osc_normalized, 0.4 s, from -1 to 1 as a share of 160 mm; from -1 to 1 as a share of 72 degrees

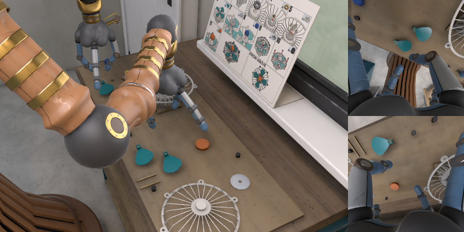R 559 -125 120, 1 0 -100, 88 48 1, 91, tips 0 -61 179, 146 0 158, 0 49 179, -145 0 158. L 443 189 139, 0 0 -100, 95 -32 0, 30, tips 0 25 179, 146 0 157, 0 -25 179, -146 0 157. Base. Camera 230 -881 819, 33 68 -65, 90 -43 0

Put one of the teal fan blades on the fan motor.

[-0.107, -0.240, -0.118, -0.001, -0.002, -0.061, 0.43, 0.000, 0.096, 0.000, 0.000, 0.000, 0.000, 0.000, -0.094, 0.001, 0.000, 0.000, 0.000, 0.000, 0.000, 0.000, 0.000, 0.000, 0.000, 0.69, 0.000, 0.000, 0.000, 0.000, 0.000, 0.000, 0.000, 0.000, 0.000, 0.000, 0.000, 0.000, 0.000, 0.000, 0.000]
